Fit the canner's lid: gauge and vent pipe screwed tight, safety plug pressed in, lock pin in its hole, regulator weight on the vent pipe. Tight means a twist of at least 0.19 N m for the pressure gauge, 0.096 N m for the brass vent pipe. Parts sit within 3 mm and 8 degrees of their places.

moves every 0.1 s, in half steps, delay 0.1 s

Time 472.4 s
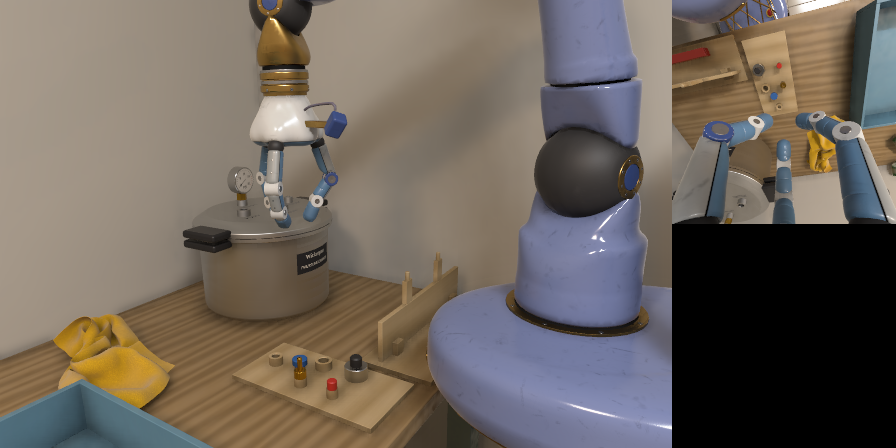C514 R486543414501600500403500475031t500477646i521512646m480511646e553442395

R501628503
R502628505
R502620505
R499596502
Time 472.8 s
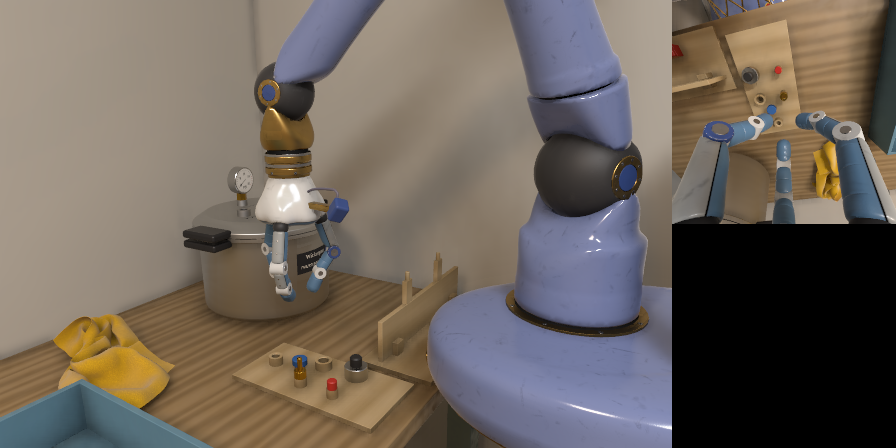C514 R486569415501600500403501475031t500477646i521512646m480511646e534450390

R498572499e445532494
R498550499
R500534500
R500516500
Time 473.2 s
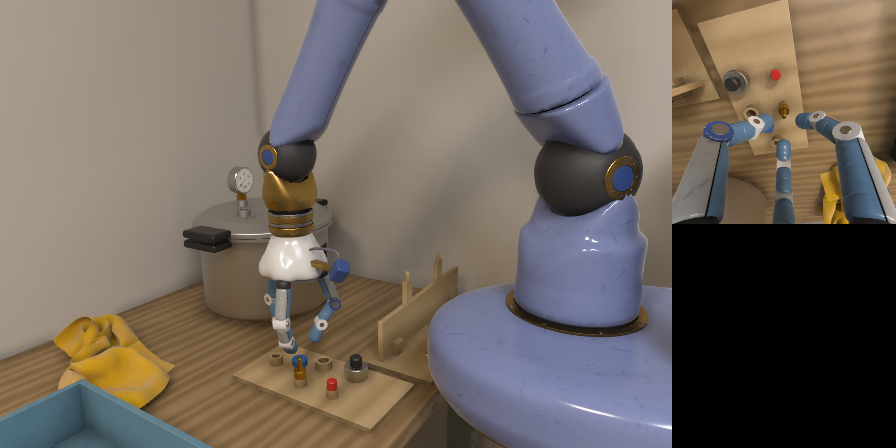C514 R486584415501600500403501475031t500477646i521512646m480511646e525455390

R503506499
hold
hold
R498510499
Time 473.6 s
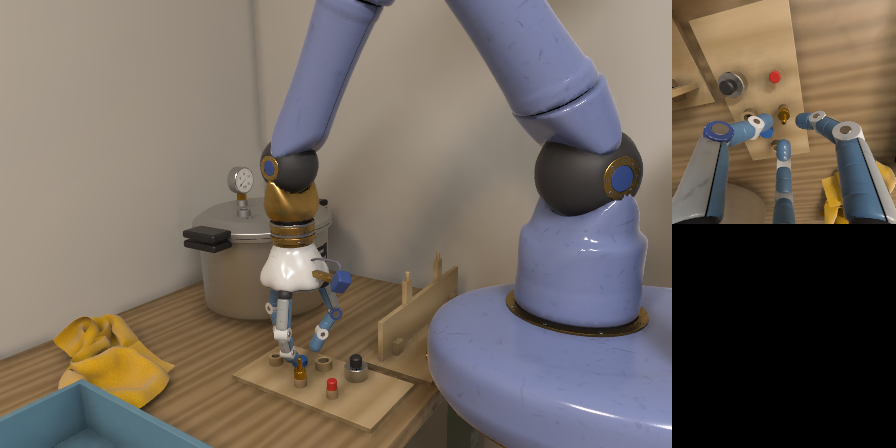C514 R486585415500600500403500475031t500477646i521512646m480511646e525456390

R498522499
R499532502
R503534503t500502500i498499500m502500500
R502532501t500508500i493496500m507497500
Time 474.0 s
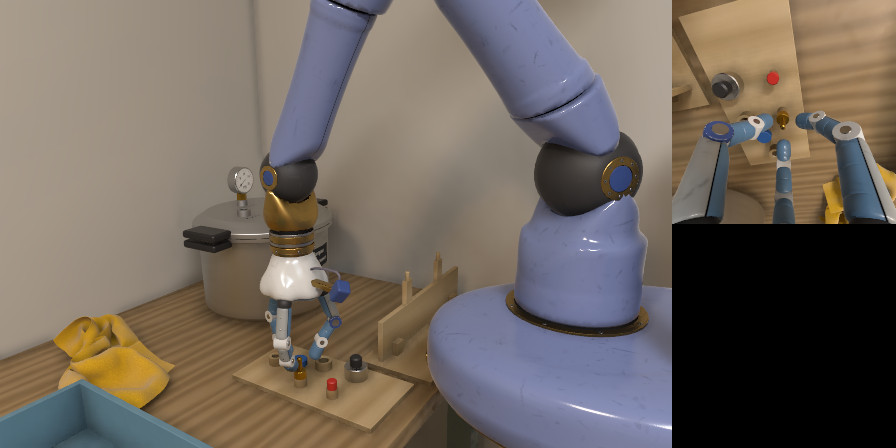C514 R486590415500600500403500475031t500477646i521512646m480511646e520459391

R500526500t500511500i490494500m510495500
Rt500502499i497498499m503498499
R500504500t500507497i491495495m509494495
Rt500511494i485492491m514492492
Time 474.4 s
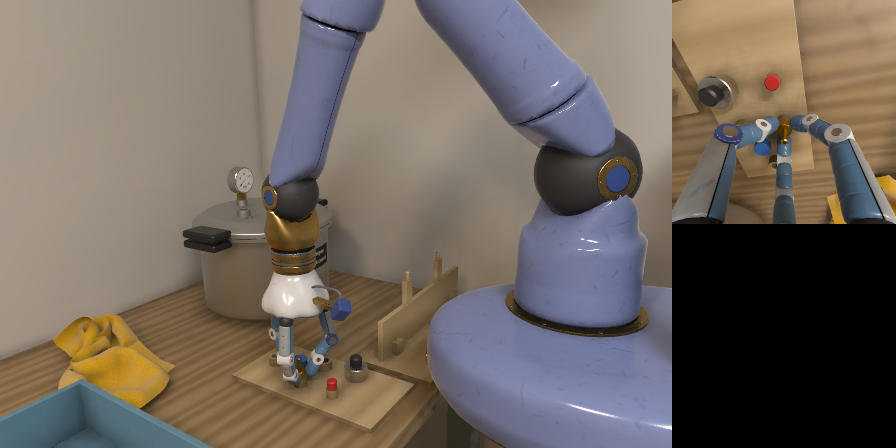C514 R486594415500600500403500475017t500484646i515508646m487508646e518461393

Rt500514493i483490490m516491490
Rt500509496i490494495m509495495
hold
hold
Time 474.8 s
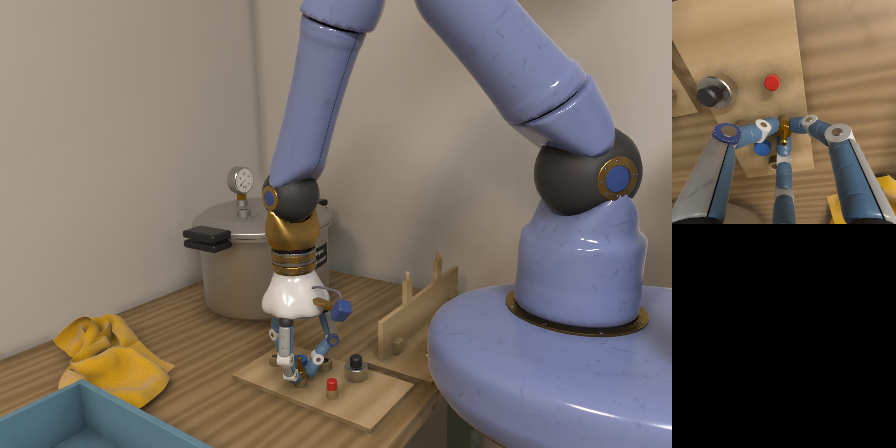C514 R486595415500600500403500475013t500485645i513508645m489507644e518461393

R500480500
R498460499
R500434504503492499500i489493494m510494495
R500416515501484498500t500511495i487491493m512493493
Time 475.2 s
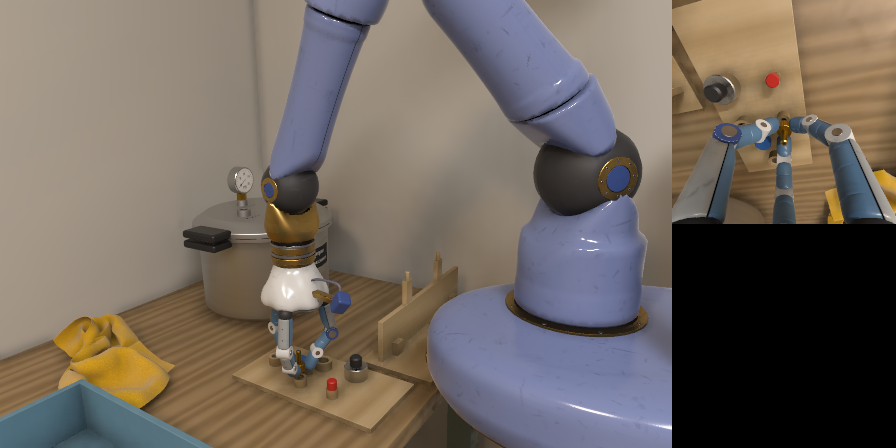C514 R486589415500600500403500475013t500485645i513508645m488507644e523456391

R497400534500476500500t500512494i486490491m513492492
R494394555500470500500t500513494i485490491m514491491
R491396573501466498500
R487402584501466498500e534482527
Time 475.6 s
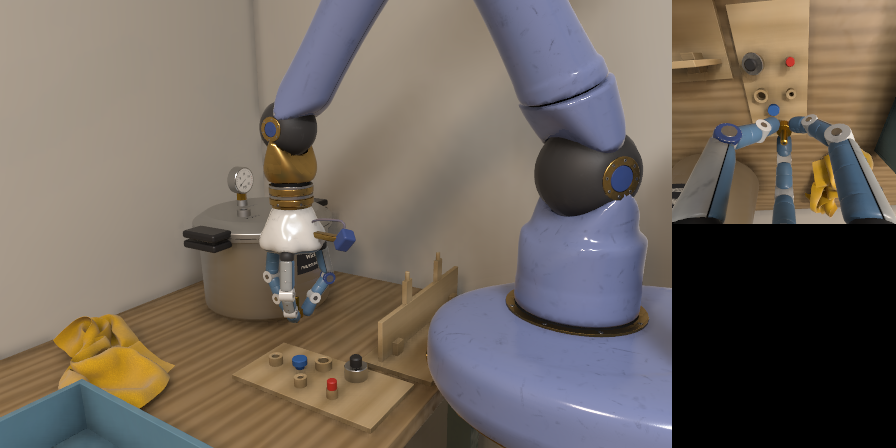C514 R485568423500600500410500457012t500486646i513507645m489507644e537448396

R487414600501466498500
R485424612501466498500
R487432619501466498500
R488438622503466499500
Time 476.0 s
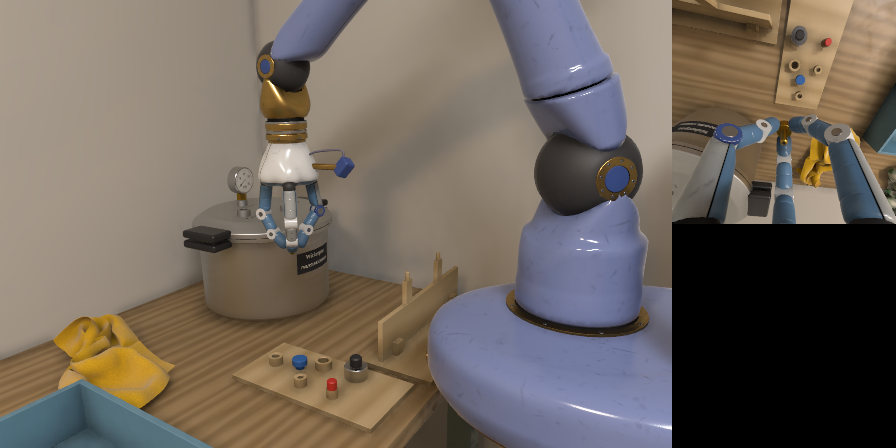C514 R482551445500600500423500436012t500486646i513507645m489506644e537448403

R488446622502466501500
R487454624502466501500
R485462628500466500500
R485470628503466499500e453544569
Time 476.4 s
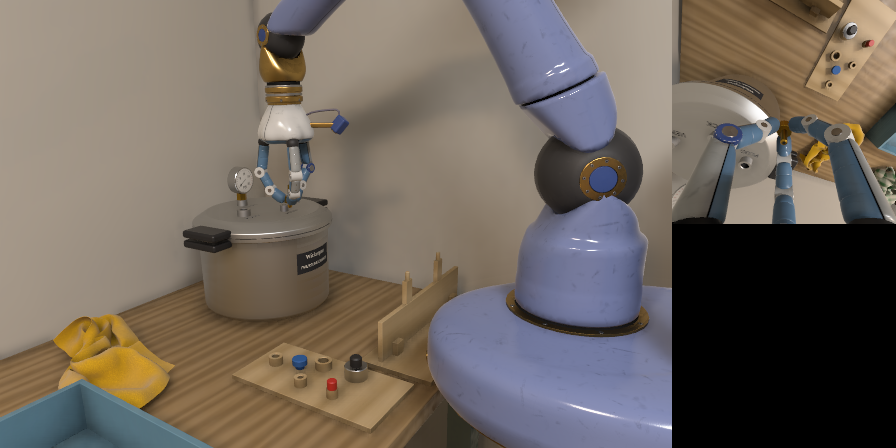C514 R480540470500600501441501419012t500486646i513507645m489506644e530453415

R485478628502466501500e454554576
R483486627502466501500e460562587
R484500625502468501500
R486514617502470501500
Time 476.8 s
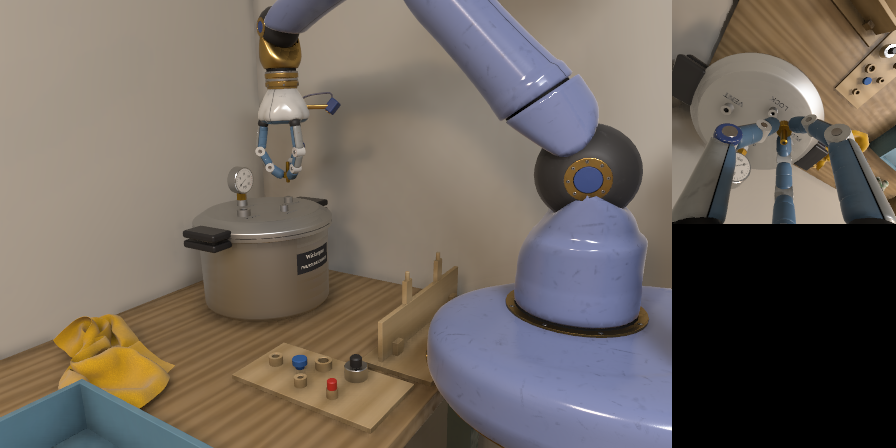C514 R476535497501600501463501407012t500486646i513507645m489506644e521466433

R489530585501476503500
R492540556501482503500
R495538526502490501500
R496530509502496501500
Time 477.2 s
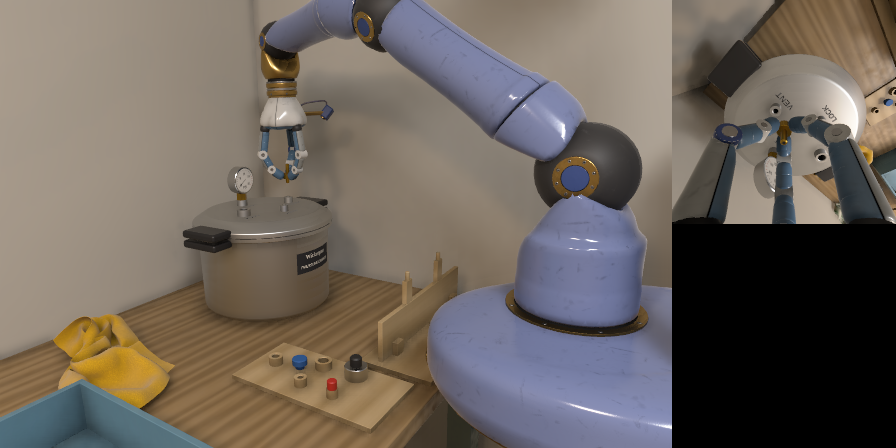C514 R474542513501600501478501402012t500486646i513507645m489506644e519478445

R499516502t500508495i491493495m508494495
hold
R500500500502500501500
Rt500509496
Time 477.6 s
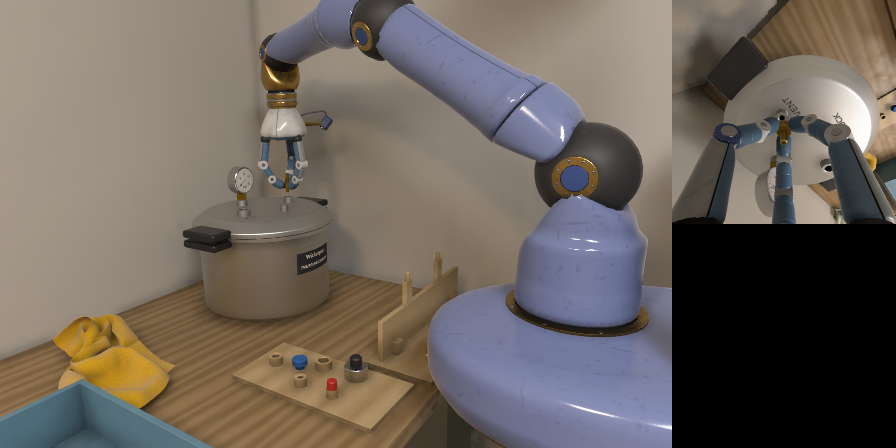C514 R474545514501600501479501402013t500485645i513507645m488506644e519478445

hold
hold
R499502502499500497500
R498506504500500496500
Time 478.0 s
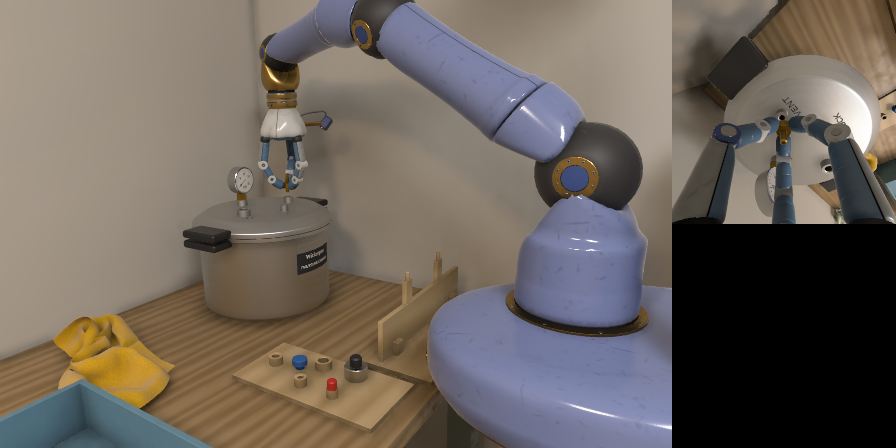C514 R474545514501600502479502402013t500485646i513507645m488506644e518478445

R499508506
R498508504499500497500
R499506502
R499508502
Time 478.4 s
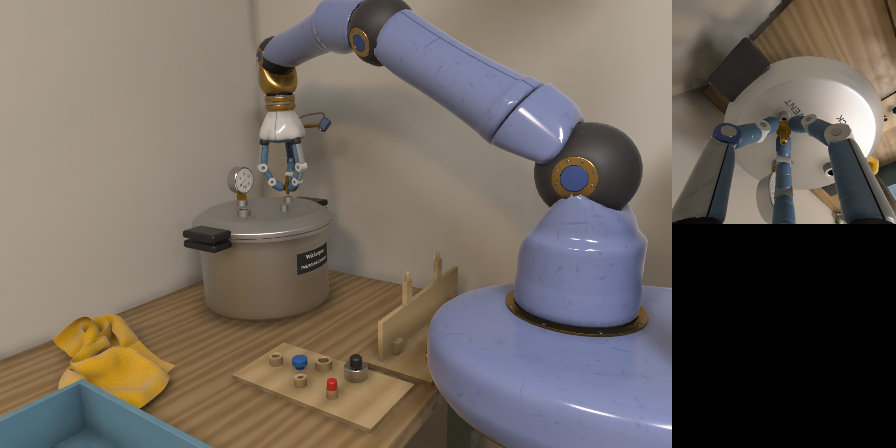C514 R474546515503600501479502402013t500485646i513507645m488506644e518481447

R502508501
R500508500
R500508500
R500510500
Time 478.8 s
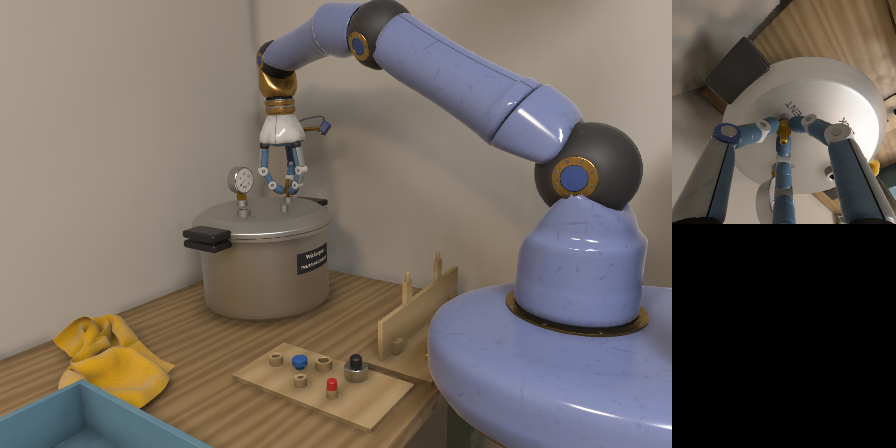C514 R474548515503600501479502402013t500485646i513507645m489506644e517481447

hold
Rt500510495i490492494m509493495
Rt500511495i488491493m511492494
Rt500513494i486490492m512491493
R499502502500508500500t500514492i485489490m514491491
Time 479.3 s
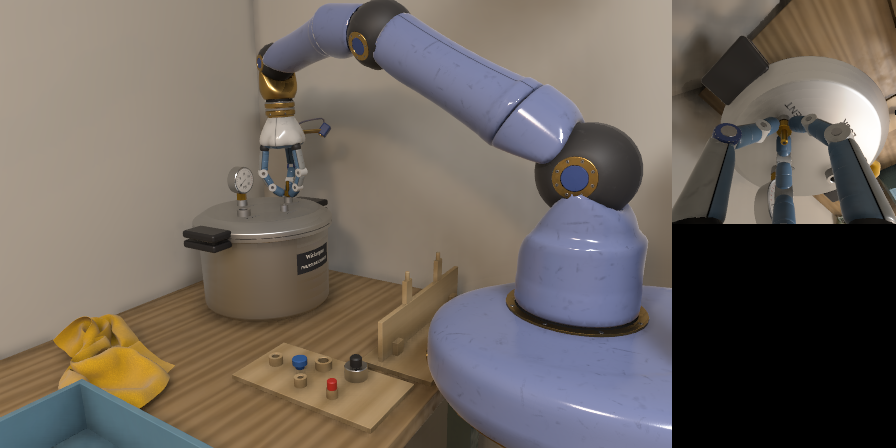C514 R474549515503600501479502402012t500485645i514507646m489506644e517481447

R499502502502540501500i484489490
R500502500504576502500m514490491
R502502501504600502500t500514493
R502502501501610503500e486510491
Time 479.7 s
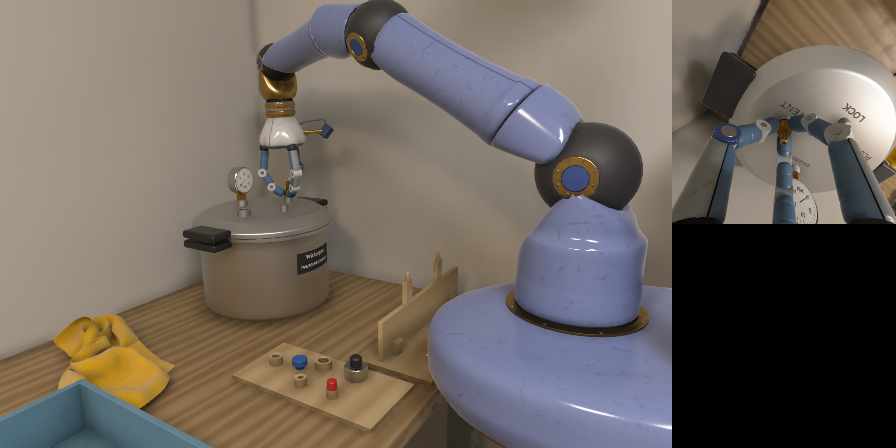C514 R474549515503600502437503422012t500485645i514506645m489506644e516481446

R500502500501612503500
R500502500501612503500
R501502498501614503500
R501502498501614503500
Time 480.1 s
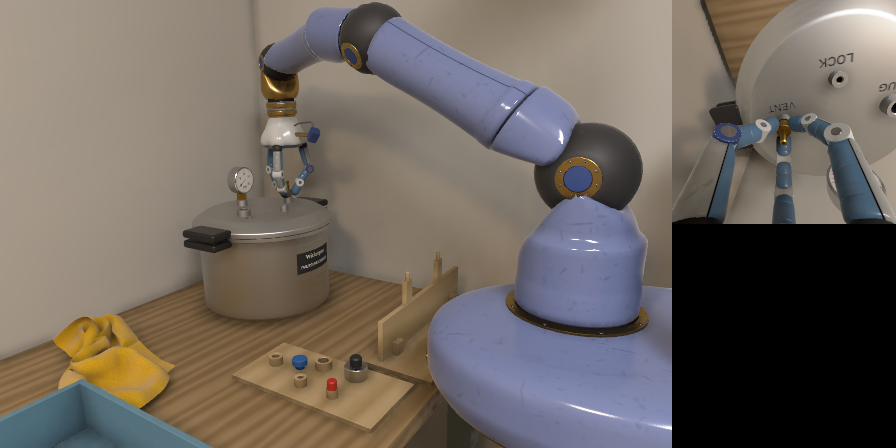C514 R474549514502600501400502492012t500485645i514506645m489506644e514483444

R500502500499614502500
R500502500499612502500
R498502499499612502500e485512489
R499502497500614500500
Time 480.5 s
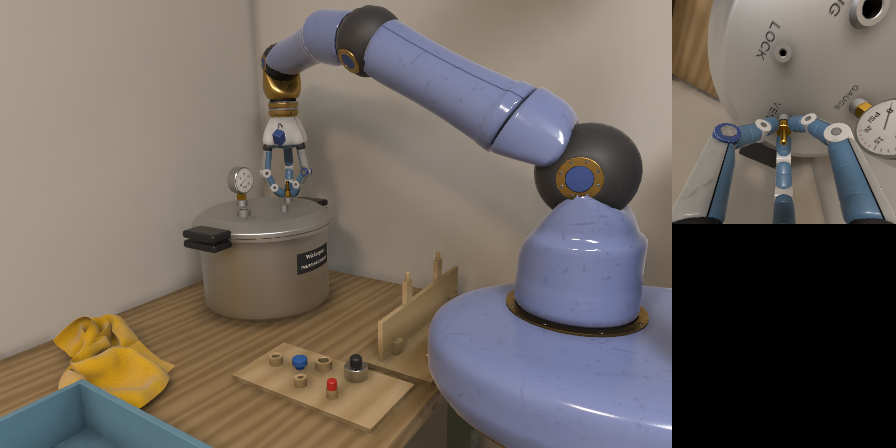C514 R474549514500600500426501568012t500485645i514506645m489506644e512484443

R498502499500614500500
R498502499500612500500i484491491m514490491
R498502499500612500500
R496502500500612500500
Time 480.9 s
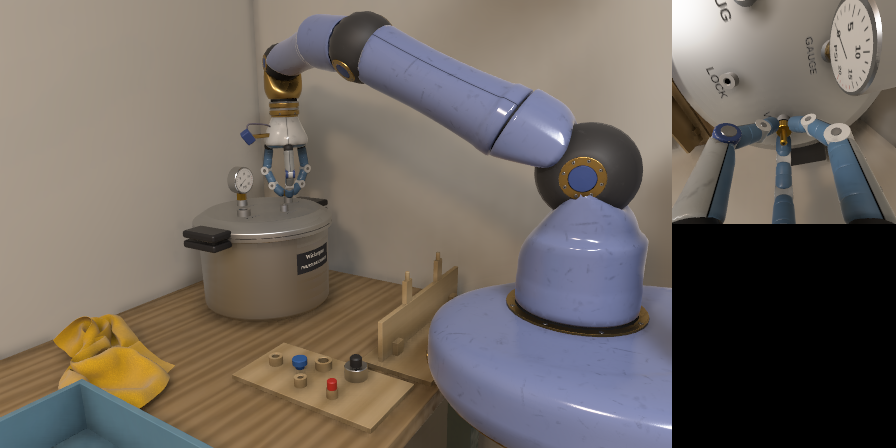C514 R474549514500600499499501600012t500485645i513506645m489506644e510486442

R496502500502614501500
R497502501502614501500e485512493
R497502501500614500500
R497502501500612500500
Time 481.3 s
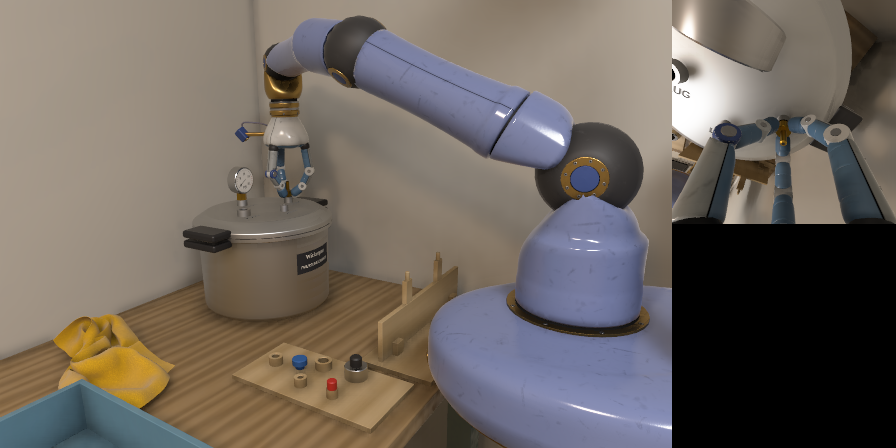C514 R473549514500600500573501568012t500485645i512507645m488505645e508488441

R497502501500612500500
R497502501500614500500i486489491m516490489
R497502503500614500500e490516498
R497502503500612500500t500511495i490491494m512492493
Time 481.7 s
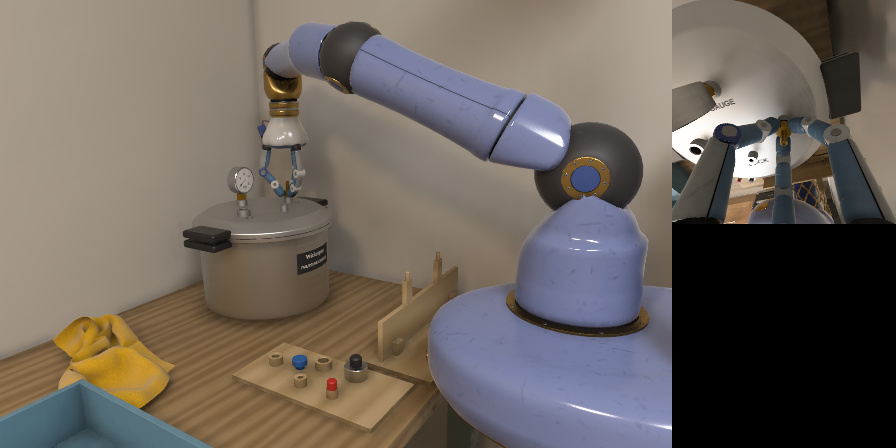C514 R473549514499600500600501493012t500486645i512507645m488506645e507490440

R497502503500606500500t500504498i496497498m504497498
R499502502500594500500t500499500i500500499m500499500
R499502502501558498500t500498500i501500500m499500500
R499502502501516498500t500498500i501500500m498500500
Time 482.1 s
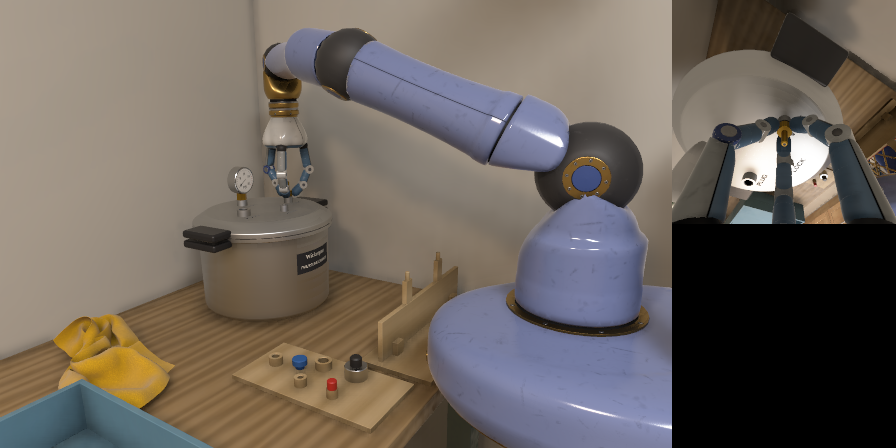C514 R473549515500600500576500436015t500484646i514508646m487507645e506492440

R499502502500462500500t500497500i502501500m498500500e500502500
R499500502499418502500m498500500
R500498500500392500500
R502494501500384500500m499501499
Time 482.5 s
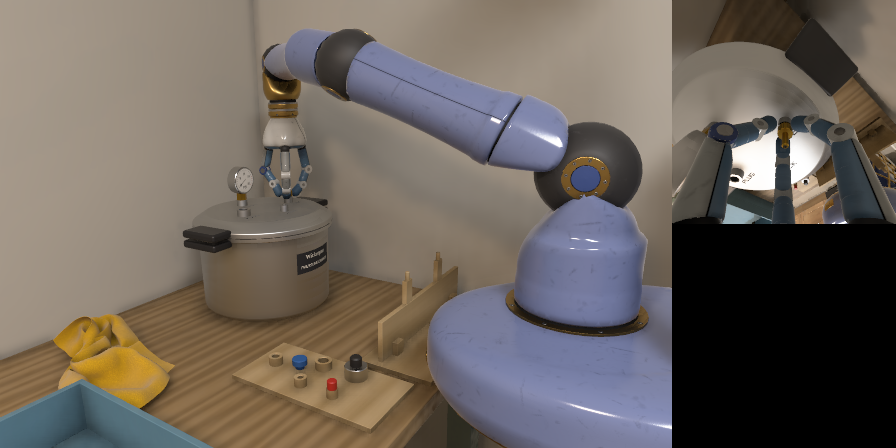C514 R473549515500600500598500478020t500482646i516509646m484507646e506491440

R500494500500380500500e507492503
R500496500500378500500
R500498500500378500500
R502498501500380500500m501500500
